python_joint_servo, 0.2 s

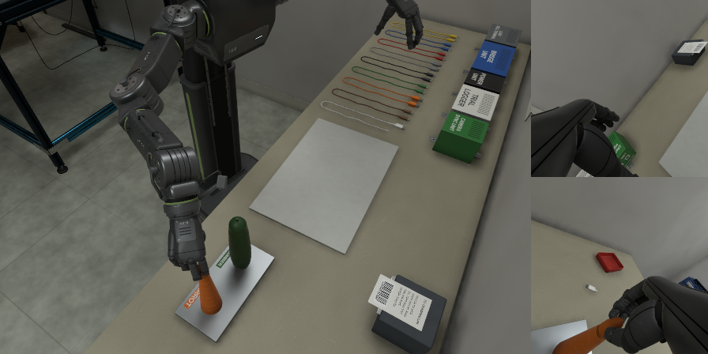R joints 77 60 -61 51 57 -62 27, 625 -598 190, 8 -3 -100, 81 -58 8, 9, tips 14 27 104, 20 48 104, 6 50 105, -8 36 47, -18 35 43. L joints 133 31 -112 93 95 -71 60, 565 108 371, 0 0 -100, -100 0 0, 81, tips 13 10 103, 18 -89 104, 3 -90 105, -11 -90 102, -24 -88 86. Torso joints 733. Base. Camera 951 -752 828, -47 47 -75, 71 70 0
right.servo_j([1.351, 1.042, -1.063, 0.897, 0.992, -1.075, 0.474])
right.gripper.move(0.009)
right.move_thumb(0.014, 0.027, 0.104)
right.move_index(0.020, 0.048, 0.104)
right.move_middle(0.006, 0.050, 0.105)
right.move_ring(-0.008, 0.036, 0.047)
right.move_little(-0.018, 0.035, 0.043)
left.servo_j([2.330, 0.542, -1.960, 1.621, 1.655, -1.237, 1.047])
left.gripper.move(0.081)
left.move_thumb(0.013, 0.010, 0.103)
left.move_index(0.018, -0.089, 0.104)
left.move_middle(0.003, -0.090, 0.105)
left.move_ring(-0.011, -0.090, 0.102)
left.move_little(-0.024, -0.088, 0.086)
torso.move(0.733)
base.move(0.000, 0.000, 0.000)

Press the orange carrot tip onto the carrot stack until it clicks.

right.servo_j([1.345, 1.040, -1.062, 0.892, 0.994, -1.069, 0.473])
right.gripper.move(0.000)
right.move_thumb(0.015, 0.044, 0.099)
right.move_index(0.019, 0.044, 0.103)
right.move_middle(0.005, 0.039, 0.100)
right.move_ring(-0.009, 0.035, 0.047)
left.servo_j([2.329, 0.539, -1.960, 1.618, 1.655, -1.237, 1.047])
